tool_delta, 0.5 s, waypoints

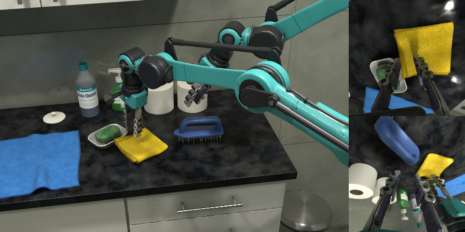R 43 695 1192, -41 89 17, -70 -20 -68, 30. L -155 789 1171, -8 99 10, 65 13 -75, 31. Camera 845, -1 54 84, 100 3 0

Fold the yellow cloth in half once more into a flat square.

R501500499500500500500 L500502490499500500500
